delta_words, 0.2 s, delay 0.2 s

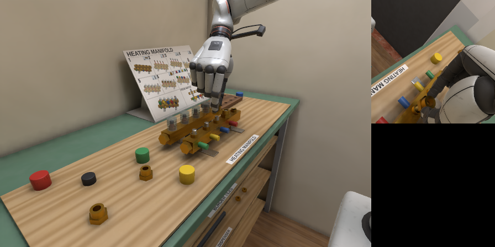R 91 197 584, -2 100 1, -38 0 -92, 6, tips 21 48 176, 23 87 178, 9 63 89, -15 60 79, -31 60 72. Base. Camera 321, -1 41 91, 100 2 0

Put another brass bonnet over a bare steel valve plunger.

R right 2 down 4 tipright 1 close 6t502516495i502484495m500500500r500500500l501499501 B500500500
